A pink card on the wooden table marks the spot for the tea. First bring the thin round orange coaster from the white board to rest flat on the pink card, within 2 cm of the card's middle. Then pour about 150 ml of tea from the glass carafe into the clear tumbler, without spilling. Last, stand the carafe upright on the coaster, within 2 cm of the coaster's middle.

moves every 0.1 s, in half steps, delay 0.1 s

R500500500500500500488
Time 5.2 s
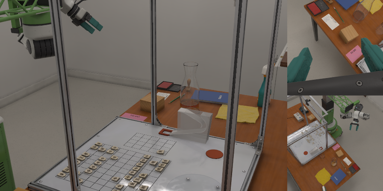C522 R439592688570569519551470419094e344604712

R512498498e522500510
R532494496e553494524
R555492489e577482533
R573490484e595474536
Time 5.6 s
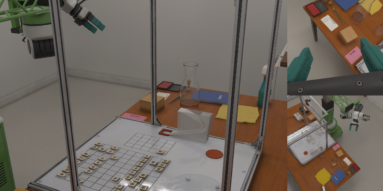C522 R445592688570569518551470419083e353602716

R586490474502502499500
R595492461502504501500
R594496444502506501500
R588500432502506501500
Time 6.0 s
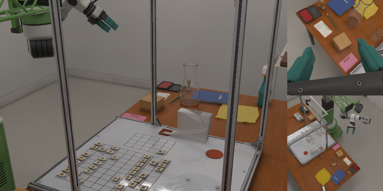C522 R464590680570570518549472418082e375592721

R576506420504506501500
R565510411505508503500
R553514405503508503500
R541516400502508501500
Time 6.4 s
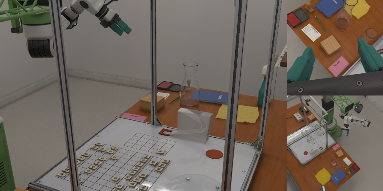C522 R478592662569571516545475415082e400579720

R531520395504508501500
R522522393504508501500
R517524392503508503500
R514526393503508503500
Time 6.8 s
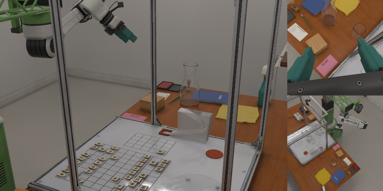C522 R484597640569571514541478412082e423569710

R514526393503508503500e602456423
R514528393503508503500
R516530393503510503500
R516532393502510501500
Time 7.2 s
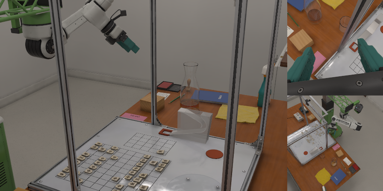C522 R487603617568572512536481409082e445561692

R518532394502508501500
R519534396503508503500
R522538399505510503500
R524540399505510503500
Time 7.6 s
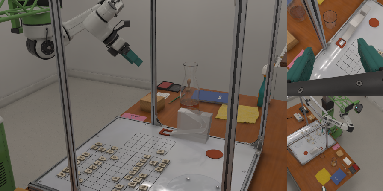C522 R491611595568573510531485406082e461560671

R524542401503508503500
R527544402503508503500
R530548405502510501500
R532550407502510501500e530528414
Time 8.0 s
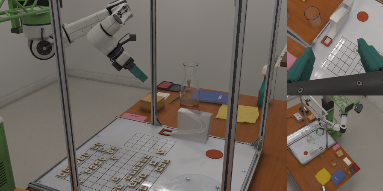C522 R497620575567574508526488404082e471566650

R535554410503508503500
R542554412503508503500
R549558420503510503500
R557558426502510501500
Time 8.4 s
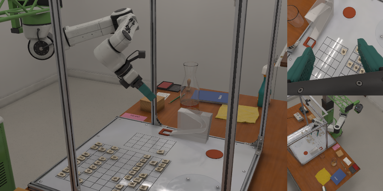C522 R506632556565575507520492402082e476574633

R566558434502510501500
R572560441503508503500
R577560451503508503500
R582560460502508501500
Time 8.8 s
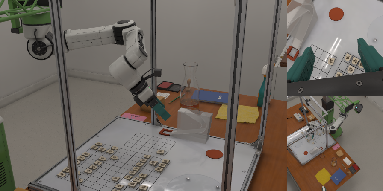C522 R520645543564577506515495401082e478584621

R590558473501508502500
R594558480501510502500
R595558490502508501500
R593560497502508501500
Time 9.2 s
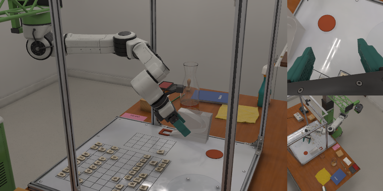C522 R539657538563578504509497400082e477595614

R590562508502508501500
R589566517501508502500
R581564526501508502500
R571560533
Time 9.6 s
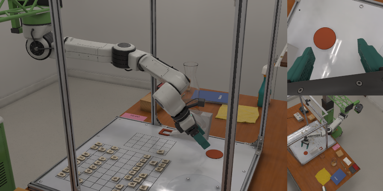C522 R557671541561579502504500400082e475605606

R557550535500504500500
R546540534
R534528529
R522520523
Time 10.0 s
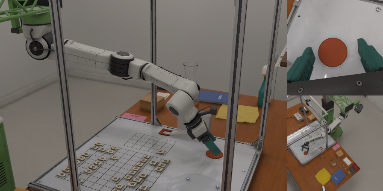C522 R566680547561579501502500400082e473611602

R510512514
R504506507
hold
hold
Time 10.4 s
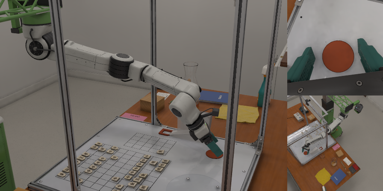C522 R568682549561579501502500400082e473613602

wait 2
R502502499
R501506498
R499510496
R499510496
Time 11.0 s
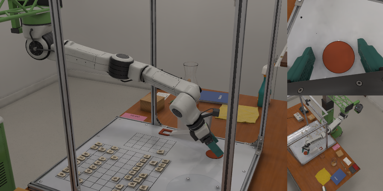C522 R568683549561579501502500400082e472613601

R499510498
R500508500
R500508500
R500506500
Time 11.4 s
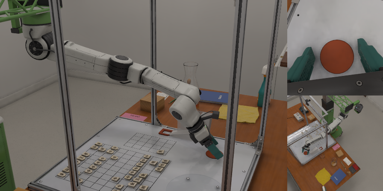C522 R568685549561579501502500400082e472614600

R500506500
hold
R500504500
R500504500
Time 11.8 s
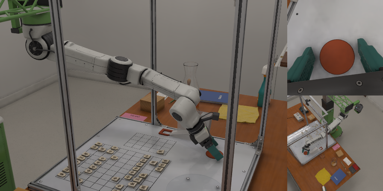C522 R568686549561579501502500400082e471615599

R500500500
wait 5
R500500500500500500460
R500500500500500500460
R500500500500500500460
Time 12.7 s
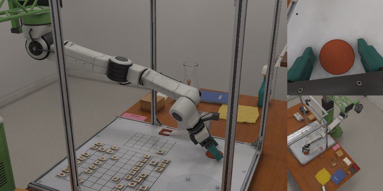C522 R568686549561579501502500400082e471615599

hold
R499498498500502500460
R499498498500502500490
R500500500500500500490
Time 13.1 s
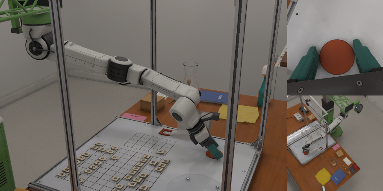C522 R568686549561579501502500400066e471615599

R500500500500500500490
hold
hold
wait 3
R484488496500496500500
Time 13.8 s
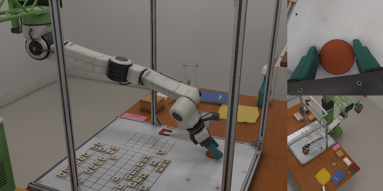C522 R568686549561579501501500400066e471615599

R464476492500492500500
R443464492500486500500
R428460497500478500500
R413460503500472500500
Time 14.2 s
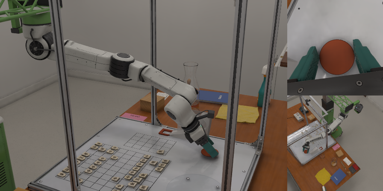C522 R559681547561579505509500400066e475610608

R401462511502466501500
R396466521502464501500e508470520
R394472530501462502500e507472523
R395480538501462502500e505484524
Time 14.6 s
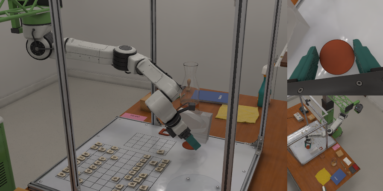C522 R539673550559578519532500405066e477604615

R394486545502462501500e504490520
R396490548502464501500
R397494554501464502500
R401494559501466502500e503496530
